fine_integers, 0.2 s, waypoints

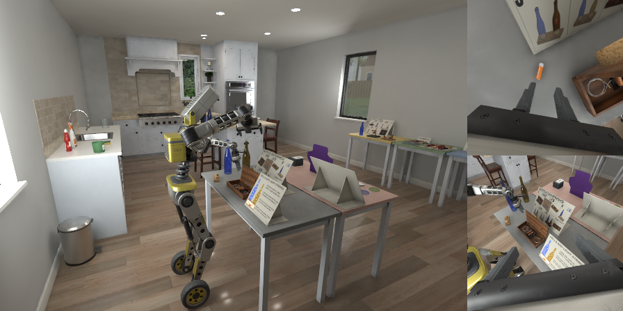R 303 -358 534, 53 59 -61, 81 -57 14, 110. L 518 238 107, 18 -17 -97, -65 -76 1, 37. Base. Camera -366 -1578 777, 40 88 -26, 91 -42 0
30342,-35773,53388,-22537,-12728,-12032,11000,51806,23845,10672,28410,-10362,3474,3742,0,0,0

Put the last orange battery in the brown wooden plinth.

30357,-35789,53369,-22542,-12726,-12025,11000,53270,24763,8762,28208,-10745,3995,3442,0,-2,0
